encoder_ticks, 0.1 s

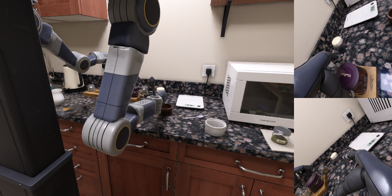R joints 16 -20 -12 98 87 -15 -12, 482 -126 119, 64 73 -23, 75 -66 0, 96, tips 15 -12 123, 24 105 124, 6 106 125, -10 40 66, -22 39 60. L joints 2 60 -17 26 45 -63 -55, 684 87 90, -2 -1 -100, -61 79 1, 75, tips 16 -3 124, 24 -94 125, 6 -91 125, -10 -43 56, -22 -42 51. Torso joints 760. Base. Camera -318 -388 409, 88 32 -35, 34 -94 -1
2233,1819,1913,3164,3040,1880,1908,96,15,-12,123,24,105,124,6,106,125,-10,40,66,-22,39,60,2068,2732,1851,2347,2561,1336,1424,75,16,-3,124,24,-94,125,6,-91,125,-10,-43,56,-22,-42,51,760,0,0,2048

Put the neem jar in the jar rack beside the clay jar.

2261,1815,1969,3219,2778,1795,2147,96,15,-12,123,24,106,124,6,106,126,-10,40,66,-21,39,60,2073,2731,1847,2377,2555,1314,1444,96,16,9,123,24,-101,125,6,-102,125,-10,-42,59,-22,-41,54,759,0,0,2048
